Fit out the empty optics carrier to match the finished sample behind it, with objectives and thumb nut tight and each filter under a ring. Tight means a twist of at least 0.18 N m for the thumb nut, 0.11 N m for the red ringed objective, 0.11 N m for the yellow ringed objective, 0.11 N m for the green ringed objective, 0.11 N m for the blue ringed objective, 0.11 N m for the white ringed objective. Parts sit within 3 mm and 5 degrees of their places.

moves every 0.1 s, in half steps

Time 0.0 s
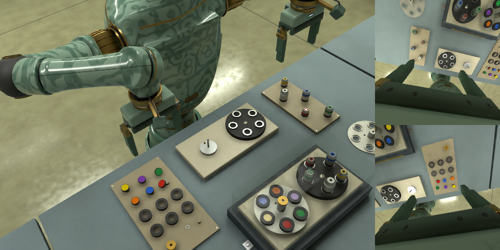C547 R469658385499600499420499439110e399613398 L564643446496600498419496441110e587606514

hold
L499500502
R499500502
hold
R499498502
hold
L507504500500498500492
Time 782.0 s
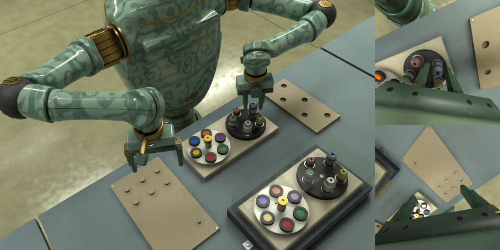C547 R466683385499600500401499487108e395626394 L537708462505600500600495509039e595655504

L500498500499440502500
L499498502500440500500
L499498502500438500500
L500498500498438499500
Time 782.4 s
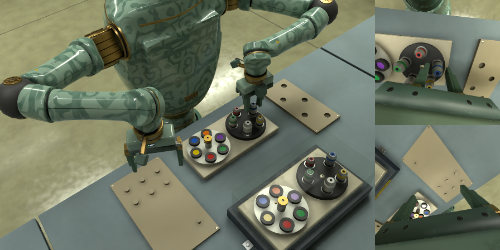C547 R466683385499600500401499487108e395626394 L536708461504600502585496552039e595651504

L500500500498440499500
L499500502500440500500
L499498502500440500500
L499498502500440500500
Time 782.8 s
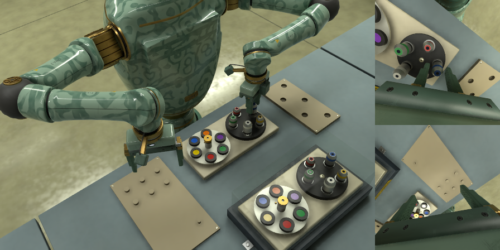C547 R466683385499600500401499487108e395626394 L536708460503600503553496585039e595648503

L500500500500438500500
L500500500500438500500
L500498500500448500500
L500498500500472500500
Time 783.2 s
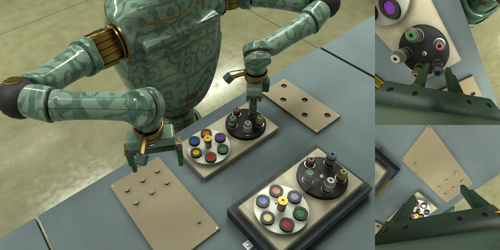C547 R466683385499600500401499487108e395626394 L535708459502600504511496599039e595645503

hold
hold
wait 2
L501500503
hold
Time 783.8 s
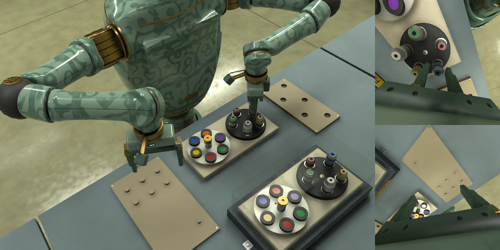C547 R466683385499600500401499487108e395626394 L536708459502600504508496600039e595644503

hold
hold
L499498502500500500493
hold
L500500500500500500493
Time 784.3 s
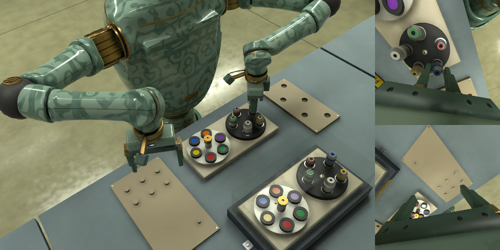C547 R466683385499600500401499487108e395626394 L536708459502600504508496600032e595644503

hold
L500500500500500500493
hold
L499498502
hold
L499498502500500500493
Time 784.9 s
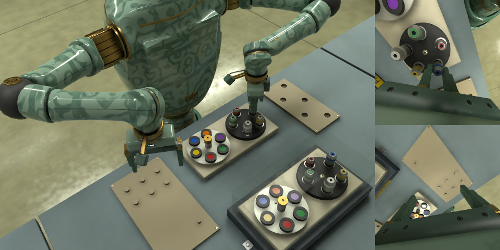C547 R466683385499600500401499487108e395626394 L536708459502600504508496600025e595644503

L499498502500500500504
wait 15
L500498500
hold
hold
hold
L500498500500512500500
L500498500500544500500
L500498500500570500500
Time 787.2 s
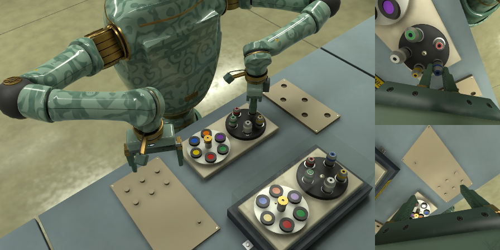C547 R466683385499600500401499487108e395626394 L536708459502600504523496597025e595645503

L500498500500578500500
L499498502500578500500
L499498502500578500500
L499498502500578500500
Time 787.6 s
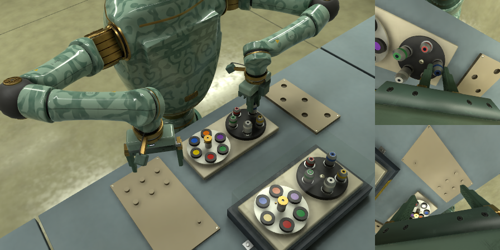C547 R466683385499600500401499487108e395626394 L536708461504600502573496568025e595649504

L499498502502578501500
L499498502502580501500
L499498502500580500500
L499498502500578500500
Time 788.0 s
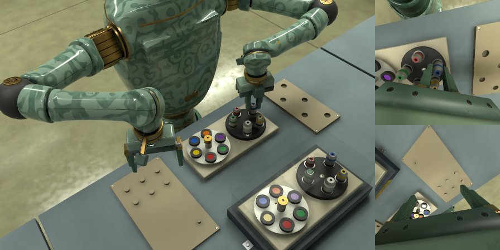C547 R466683385499600500401499487108e395626394 L537708462504600500599496515025e595653504

L499498502500578500500
L499498502500578500500
L499498502500580500500
L499498502501580498500
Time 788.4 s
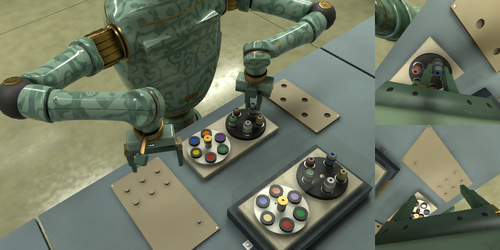C547 R466683385499600500401499487108e395626394 L539708462504600498590496457025e594657505

L499498502501578498500
L499498502502578501500
L499498502502580501500
L499498502500580500500
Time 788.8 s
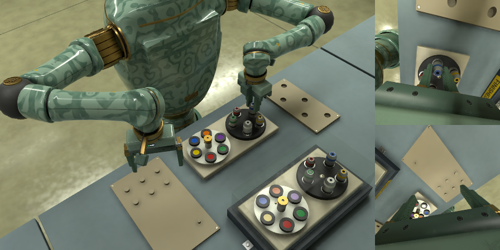C547 R466683385499600500401499487108e395626394 L540708461502600497550496413025e594661505

L499498502500578500500
L499498502500578500500
L499498502500566500500
L499498502500536500500
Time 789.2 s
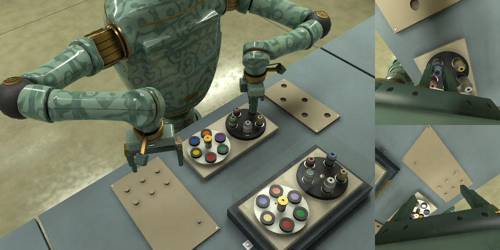C547 R466683385499600500401499487108e395626394 L541708460500600496496496400025e592667506

hold
hold
L499498502500500500514
hold
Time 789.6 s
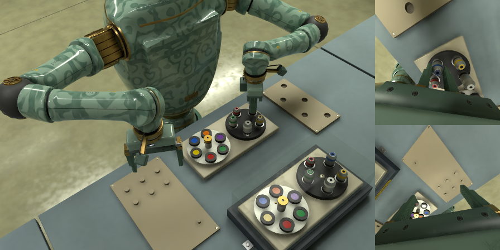C547 R466683385499600500401499487108e395626394 L541708460500600496491496400039e592670506

hold
hold
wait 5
L500500500
hold
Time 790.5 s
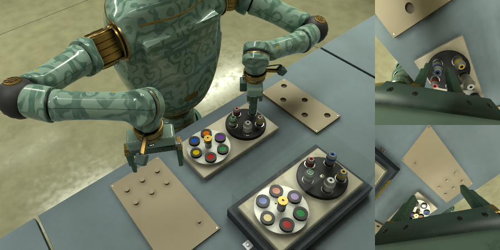C547 R466683385499600500401499487108e395626394 L541708460500600496491496400039e592670506

hold
L499500502500498500500
L499500502500480500500
L502498501500454500500
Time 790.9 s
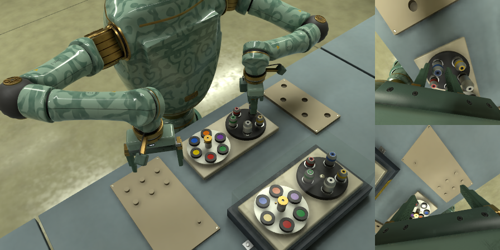C547 R466683385499600500401499487108e395626394 L540709461500600496502496400039e592669506

L502498501500440500500
L500498500498438499500
L500498500498440499500
L499500502500440500500
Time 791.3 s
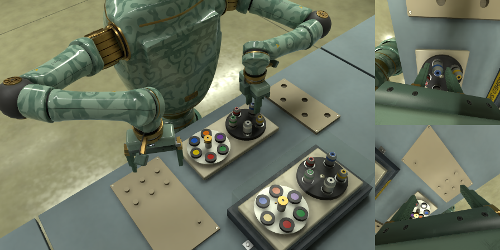C547 R466683385499600500401499487108e395626394 L540708461502600496547496412039e593665505

L499500502500440500500
L500498500500440500500
L500498500499438502500
L500498500499438502500
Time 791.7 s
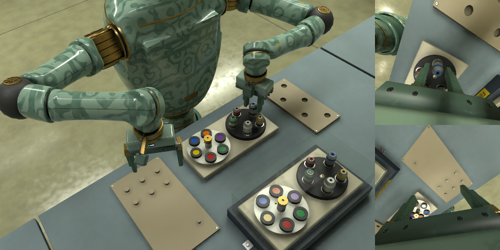C547 R466683385499600500401499487108e395626394 L539708462503600498582496443039e594661505

L501498503498440499500
L501500503498440499500
L500500500500440500500
L500498500500438500500
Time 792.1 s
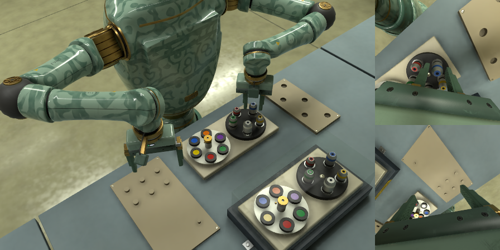C547 R466683385499600500401499487108e395626394 L538709462505600499599495485039e594657505

L500498500500438500500
L497500501500440500500
L500500500500440500500
L500498500500440500500
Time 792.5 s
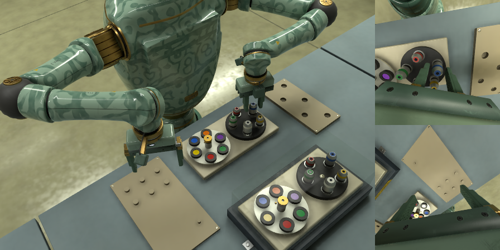C547 R466683385499600500401499487108e395626394 L537709462505600501595495531039e595654504

L500498500500438500500
L497498501500438500500
L497498501498440499500
L499500502498440499500
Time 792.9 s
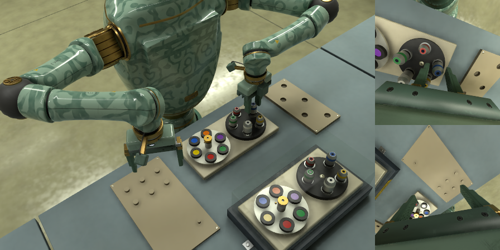C547 R466683385499600500401499487108e395626394 L536708461504600502571495570039e595650503

L502500501500438500500
L502498501500440500500
L499498502500440500500
L497500501500440500500
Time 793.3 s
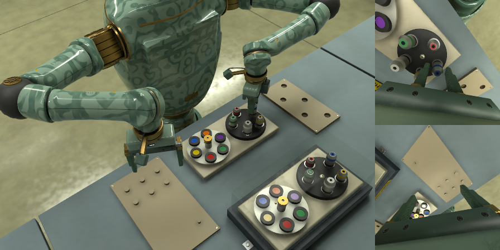C547 R466683385499600500401499487108e395626394 L535708460503600504532495595039e595646503

L500500500500440500500
L500498500499460502500
L501498503500484500500
hold
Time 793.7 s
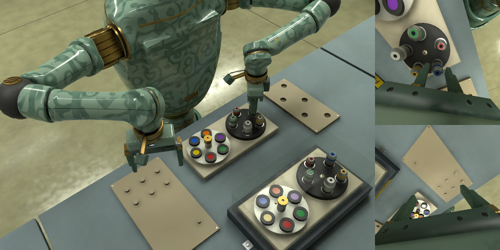C547 R466683385499600500401499487108e395626394 L536708459502600504508496600039e595644503

hold
hold
L500500500
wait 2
L500498500500500500493
hold
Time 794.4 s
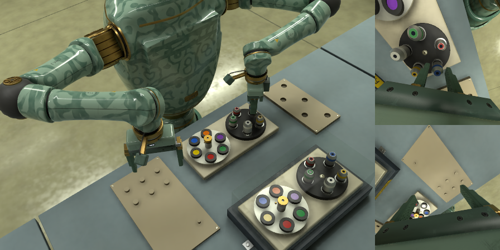C547 R466683385499600500401499487108e395626394 L536708459502600504509495600037e595644503

hold
L499500502500500500493
hold
L499500502500500500493
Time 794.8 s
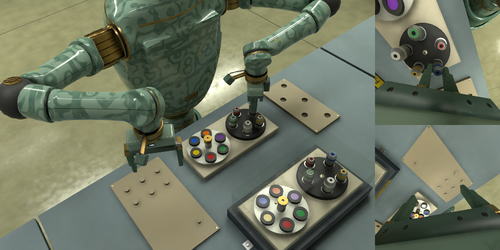C547 R466683385499600500401499487108e395626394 L536708459502600504509496600026e595644503

hold
hold
hold
hold
hold
hold
L500500500
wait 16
L500498500500512500500
L500498500500542500500
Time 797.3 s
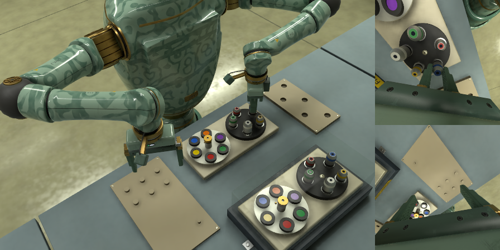C547 R466683385499600500401499487108e395626394 L536708459502600504512495599025e595644503

L500498500500568500500
L500498500500578500500
L499498502500580500500
L499498502500580500500
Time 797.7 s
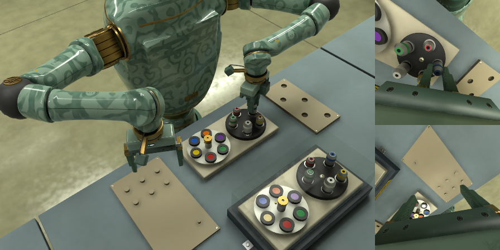C547 R466683385499600500401499487108e395626394 L536708461504600503562496578025e595648503

L499498502500578500500
L499498502502578501500
L499498502502580501500
L499498502500580500500
